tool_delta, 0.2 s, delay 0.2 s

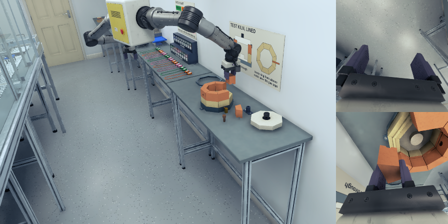R 296 606 1482, -6 99 16, -94 0 -34, 31. L -418 684 2353, 0 100 0, 89 0 -46, 94. Base. Camera 1636, -6 48 88, 99 12 0

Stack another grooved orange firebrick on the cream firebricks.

R484505497500500503491 L500500500 B500500500
